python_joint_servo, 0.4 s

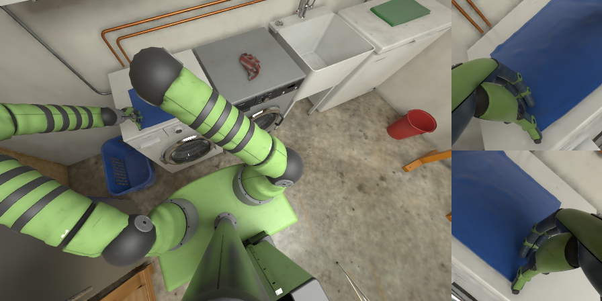R joints -57 66 -53 113 -53 -21 77, 624 -46 25, -2 -1 -100, 98 19 -2, 36, tips 15 15 147, 23 66 144, 6 66 143. L joints 20 41 17 116 -131 19 98, 628 232 25, -2 1 -100, -97 22 2, 36, tips 15 -15 146, 23 -67 144, 6 -66 144. Torso joints 525. Camera 25 -21 762, 33 -15 -93, -42 -91 0
right.servo_j([-0.988, 1.159, -0.925, 1.970, -0.932, -0.372, 1.349])
right.gripper.move(0.036)
right.move_thumb(0.015, 0.015, 0.147)
right.move_index(0.023, 0.066, 0.144)
right.move_middle(0.006, 0.066, 0.143)
left.servo_j([0.346, 0.707, 0.295, 2.028, -2.288, 0.323, 1.716])
left.gripper.move(0.036)
left.move_thumb(0.015, -0.015, 0.146)
left.move_index(0.023, -0.067, 0.144)
left.move_middle(0.006, -0.066, 0.144)
torso.move(0.525)

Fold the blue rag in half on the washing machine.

right.servo_j([-0.986, 1.186, -0.925, 1.965, -0.902, -0.388, 1.336])
right.move_middle(0.006, 0.065, 0.143)
left.servo_j([0.368, 0.729, 0.314, 2.025, -2.317, 0.340, 1.728])
left.gripper.move(0.037)
left.move_thumb(0.015, -0.016, 0.147)
